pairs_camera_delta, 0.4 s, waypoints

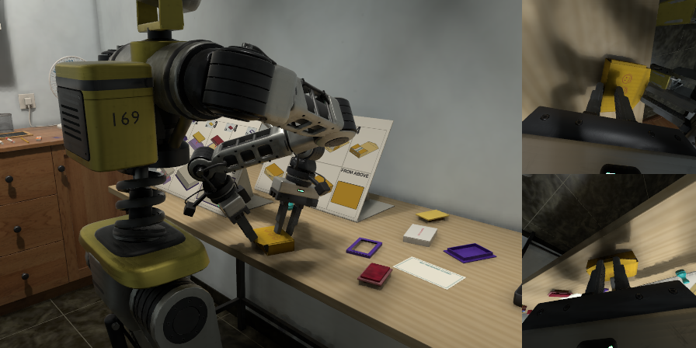R -26 141 1056, 47 78 41, -36 -25 90, 16. L 56 135 1087, -27 95 15, -89 -19 -41, 22. Base. Camera 461, -1 -96 -27

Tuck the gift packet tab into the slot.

R: position x=-3 y=-2 z=-2 rotation rx=+0.0 ry=-0.7 rz=-0.2 | L: position x=+0 y=+1 z=+0 rotation rx=+0.1 ry=+0.1 rz=-0.2 grip=-1 | base forward=+0 left=+0 turn_left=+0.0
